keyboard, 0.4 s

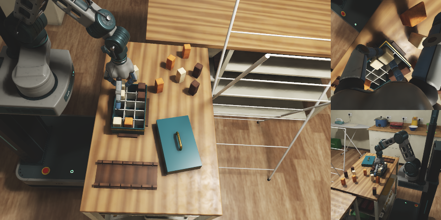R -102 919 641, 0 100 1, 100 0 -2, 29, tips 0 -24 157, 127 0 135, 0 24 157, -126 0 136. Base. Camera 1011, 9 87 49, 100 -10 0

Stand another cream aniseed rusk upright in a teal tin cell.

> f9 x1 thumb 0 -3 0 middle 0 4 2
